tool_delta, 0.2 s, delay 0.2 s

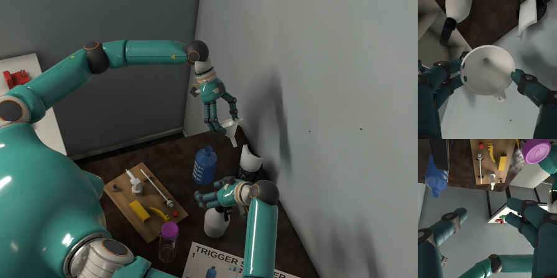R 149 1294 720, -49 76 43, -72 -7 -69, 51, tips 0 -35 146, 12 33 147, -12 32 147. L 200 1273 942, 47 73 -49, 60 14 79, 60, tips 0 40 145, 12 -37 146, -12 -36 146. Base. Camera 2300, 9 82 57, 99 -11 0

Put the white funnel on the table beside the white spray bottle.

R481417455490440522481t500512500i500491500m500492500 L481467493508439507485t500487498i500510499m500511498 B500500500
